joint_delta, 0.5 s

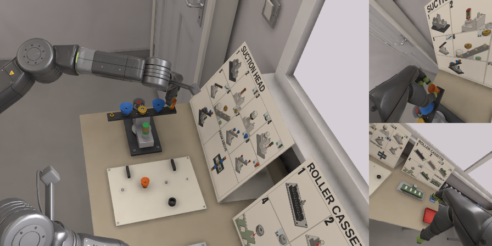R joints 122 29 -55 89 -107 115 -129, 525 -151 293, 0 0 -100, 100 0 0, 96, tips 15 -12 123, 21 106 124, 4 106 125, -13 107 122, -28 104 102. L joints 134 34 -124 55 81 -86 79, 675 432 136, 1 4 -100, -42 -91 -4, 5, tips 15 -33 124, 15 -62 125, 6 -45 63, -10 -42 56, -22 -42 51. Torso joints 152. Base. Camera 567 -392 954, 13 66 -74, 99 -7 11

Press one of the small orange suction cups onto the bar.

R500500500499500500499500 L492502501507496505509495t502485495i502513496m500501501r500500500l500500500 B500500500
